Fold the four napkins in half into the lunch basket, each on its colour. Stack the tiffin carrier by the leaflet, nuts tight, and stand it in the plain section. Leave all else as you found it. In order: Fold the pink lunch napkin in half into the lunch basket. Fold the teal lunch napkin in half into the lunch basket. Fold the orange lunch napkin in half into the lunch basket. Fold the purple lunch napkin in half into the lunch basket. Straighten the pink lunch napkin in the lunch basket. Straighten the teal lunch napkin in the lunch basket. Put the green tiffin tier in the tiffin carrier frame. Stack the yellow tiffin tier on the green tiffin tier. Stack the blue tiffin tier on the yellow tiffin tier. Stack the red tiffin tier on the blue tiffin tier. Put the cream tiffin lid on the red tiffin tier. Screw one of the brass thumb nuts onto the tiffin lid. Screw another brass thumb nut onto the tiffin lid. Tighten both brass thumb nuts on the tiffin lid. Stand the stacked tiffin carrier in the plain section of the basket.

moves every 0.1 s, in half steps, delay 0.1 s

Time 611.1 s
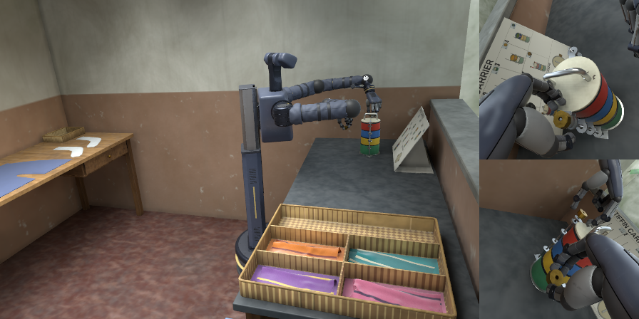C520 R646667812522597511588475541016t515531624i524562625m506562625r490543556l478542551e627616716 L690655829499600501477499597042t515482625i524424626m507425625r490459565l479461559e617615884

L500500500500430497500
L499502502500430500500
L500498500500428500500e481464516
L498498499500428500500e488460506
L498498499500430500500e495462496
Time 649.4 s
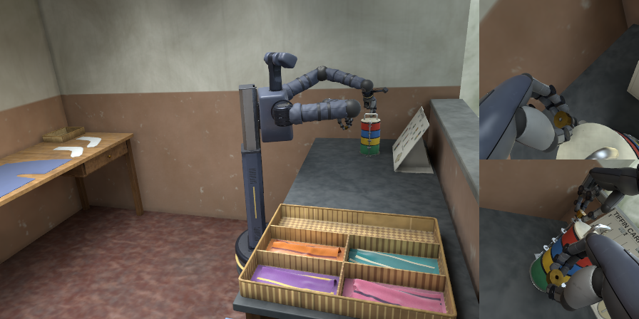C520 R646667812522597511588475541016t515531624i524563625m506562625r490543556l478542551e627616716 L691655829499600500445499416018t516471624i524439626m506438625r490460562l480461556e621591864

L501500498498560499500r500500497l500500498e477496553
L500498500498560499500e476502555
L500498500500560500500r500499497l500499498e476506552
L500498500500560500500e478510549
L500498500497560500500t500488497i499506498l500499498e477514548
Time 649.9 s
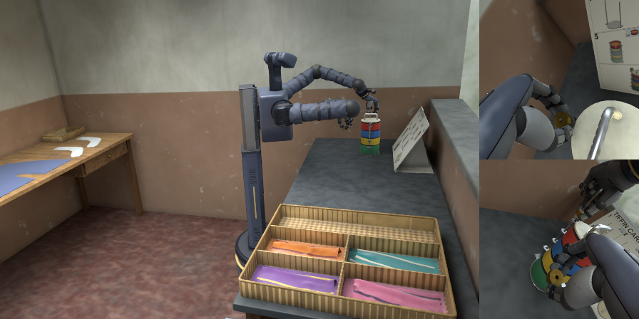C520 R646667812522597511588475541016t515531624i524563625m506562625r490543556l478542551e627616716 L691655829499600501409499458018t516472624i524439626m506438625r490460558l479460553e615590877

L500498500497560500500t500486496m500506498r500499499
L501498498498560499500t500485496i499507498l500499499
L501498498500560500500r499498499
L500498500500560500500i499506498
L500500500498560499500t501484496e493524522
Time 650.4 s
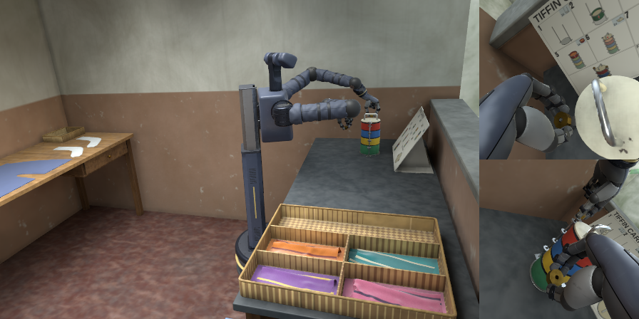C520 R646667812522597511588475541016t515531624i524563625m506562625r490543556l478542551e627616716 L691655829499600501401499513018t515472624i524440625m507438625r490458556l478459551e610595888

L500500500497560500500
L500500500499560502500
L501500498500560500500
L501500498500560500500
L501500498499560502500
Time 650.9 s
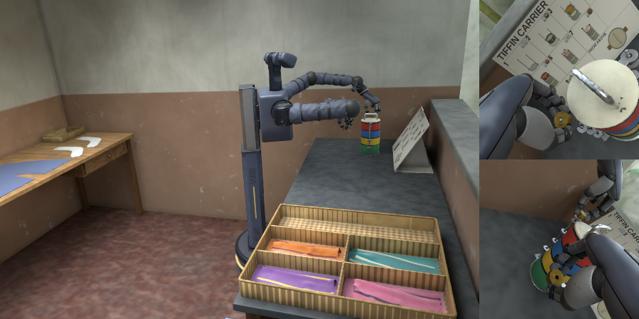C520 R646667812522597511588475541016t515531624i524563625m506562625r490543556l478542551e627615716 L691655829499600501423499564018t516472625i524440625m507438625r490458556l478459551e609604892

L501500498499560502500
L501500498499562502500e527522468
L501500498499562502500
L500500497500560500500t499485496
Rt502518494m500493497 L500500497500560500500
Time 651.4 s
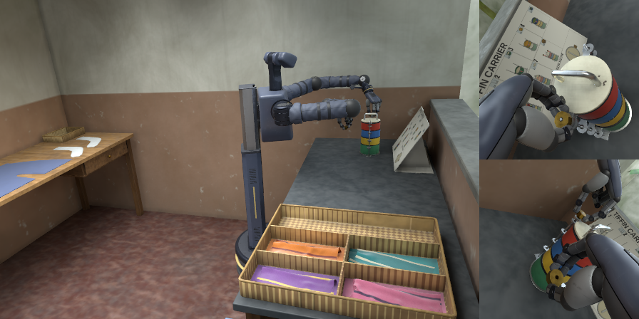C520 R646667812522597511588475541016t515531624i524563625m506562625r490543556l478542551e627615716 L691655829499600500469500595017t517471625i524439625m507438625r490458556l478459551e616611886

L500500497500562503500
L500500497500562503500
L499502494502558501500
L499502494502536501500
L498500496500514503500t498485496
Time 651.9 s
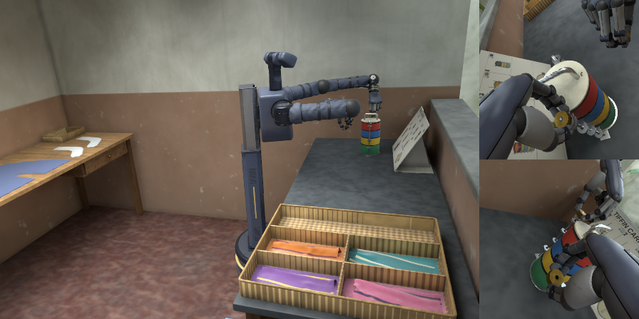C520 R646667812522597511588475541016t515531624i524562625m506562625r490543556l478542551e627615716 L691655829500600500523500597017t517471625i524439625m507438625r490458556l478459551e625614868

hold
hold
Lt499489497i499505499m499505498
Lt500496499i500502499m500502499
Lt500501500i500499500m500499500
Lt500502500i500497500m500498500
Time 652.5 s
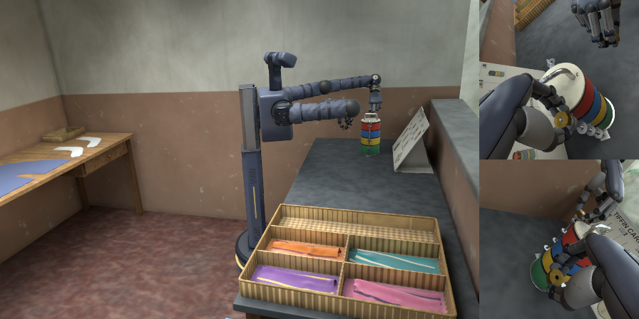C520 R646667812522597511588475541016t515531624i524562625m506562625r490543556l478542551e627615716 L691655829499600500528500596018t516472625i524440625m506438625r490458556l478459551e626614864

Lt500503500i500496500m500496500
Lt500503500i500495500m500495500
Lt499510499i500488500m500488500r500500503l500500503
Lt499510499m500490500r500501504l500501503
Lt499505500r500502507l501502506
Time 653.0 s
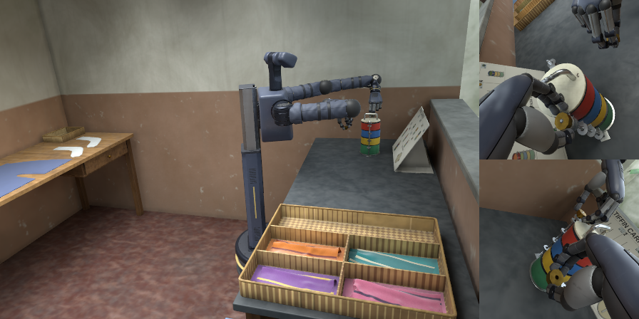C520 R646667812522597511588475541016t515531624i524562625m506562625r490543556l478542551e627615716 L691655829499600500529500596031t516478625i524433625m507431625r490458557l478459552e626614864

Li499497500r500501504
L500500500500496500500t500498500r500499504l500500503
L500500500501470498500r500500502l500500502e482496554
L500500500501444498500r500500502l500500502e464494591
L498498503500432500500e459492591
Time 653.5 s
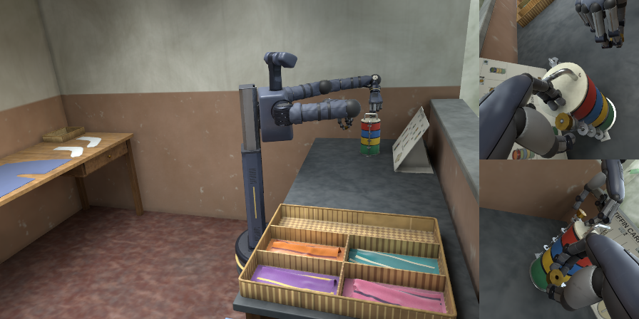C520 R647667811522597511588475541016t515531624i524562625m506562625r490543556l478542551e627615716 L691656828499600501520499598043t515482624i523425625m507424625r490458564l478460558e624614868

L498496503498430499500r500501501e457488580
L498498499498428499500r500501501e458486569
L501498498500428500500e462480554
L500498500500430500500e467472540
L499500502498430499500e472464531
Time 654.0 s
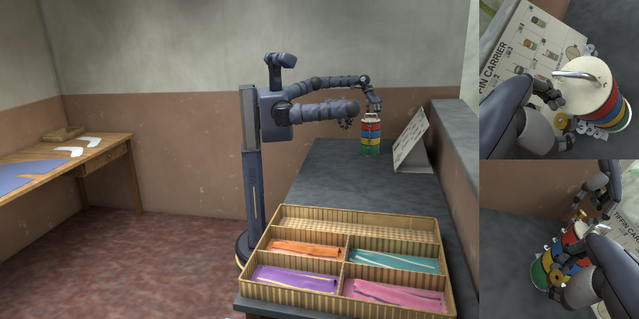C520 R646667812522597511588475541016t515531624i524562625m506562625r490543556l478542551e627615716 L691656829499600501457499590043t515482624i523425625m507424625r490460566l478461559e614610887

L500500500498430499500
L500498500500430500500
L498498499500430500500
L501498498501430498500
L501500498501430498500e506456472
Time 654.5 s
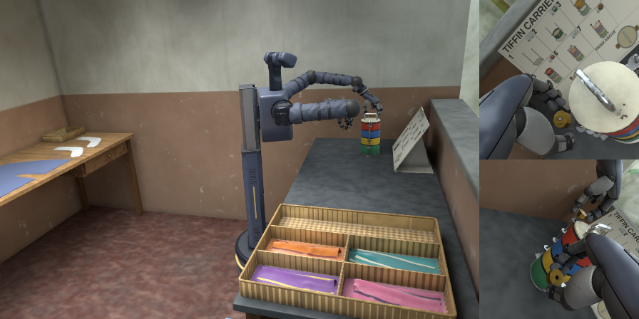C520 R646667812522597511588475541016t515531624i524562625m506562625r490543556l478542551e627615716 L691656829499600500411499546043t515482624i523425625m507424625r490460566l478461559e609600892

L500500500500428500500e512460464
L500498500500428500500e516468459
L500498500502428501500e521476453
L500500500502430501500e523480447
L500500500500430500500e525484444
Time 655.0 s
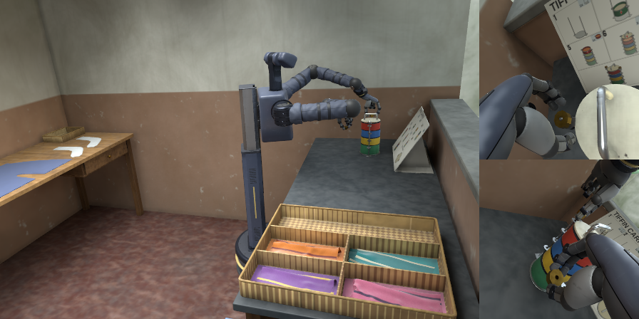C520 R646667812522597511588475541016t515531624i524562625m506562625r490543556l478542551e627615716 L691655829499600500402499482043t515482624i523425625m507424625r490460566l478461559e612590882

L498498499500430500500e527488440
L498500499502430501500e528494436
L498502499502430501500e528502433
L500500497502430501500e527508435
L500500500500430500500e525514436
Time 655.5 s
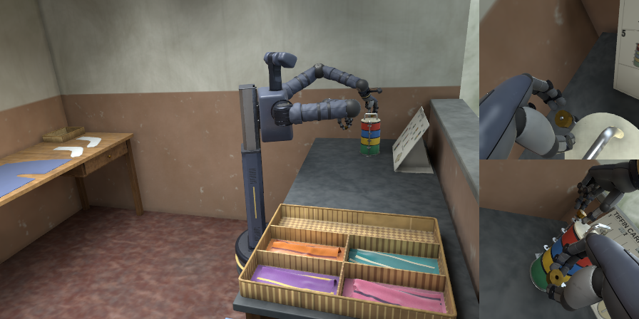C520 R646667812522597511588475541016t515531624i524562625m506562625r490543556l478542551e627615716 L691655829499600500433500426043t515482624i523425625m507424625r490460566l478461559e619588867

L500500500500434500500e522518441
L498500499502458501500
hold
hold
hold
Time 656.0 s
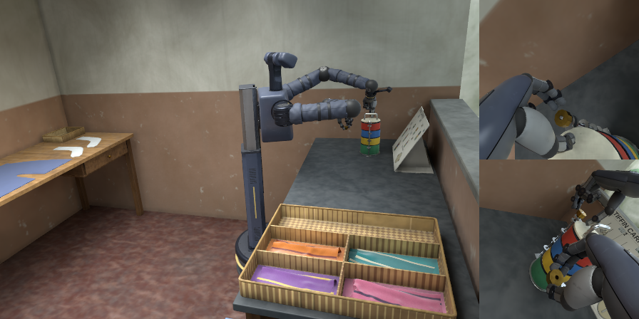C520 R647667812522597511588475541016t515531624i524562625m506562625r490543556l478542551e627615716 L691655829499600500472500404043t515482624i523425625m507424625r490460566l478461559e623591855

hold
L502500501t500496500i500504500m500504500
L504500501t500495500i500505500m500505500
Li500505500m500505500
Lt500496500i500505500m500505500
